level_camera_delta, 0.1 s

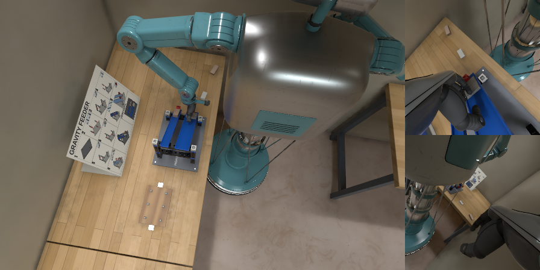R 505 969 798, 0 100 0, -100 0 0, 21, tips 15 22 125, 15 73 125, 6 43 74. L -4 1155 522, -10 80 -60, -12 -60 -79, 18, tips 17 -23 106, 17 -70 108, 6 -43 74. Base. Camera 1282, 4 93 36, 100 -5 0

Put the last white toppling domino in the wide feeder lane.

R500500500500500500501t500500500i500500500m500500500 L501488509500500500501t500501500i500499500m500500500 B500500500
